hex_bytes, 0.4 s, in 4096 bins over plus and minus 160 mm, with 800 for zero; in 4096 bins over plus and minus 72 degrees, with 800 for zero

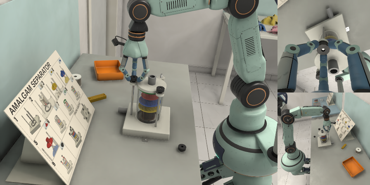R 15 476 928, 0 100 0, 87 0 49, 26, tips 0 -20 147, 16 10 147, -20 11 147. Base. Camera 685, 4 51 86, 100 -7 0

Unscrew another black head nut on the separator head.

8047FF7F87FD7FE2B9F108008647DE7977BD7C28727BE7C4800800800
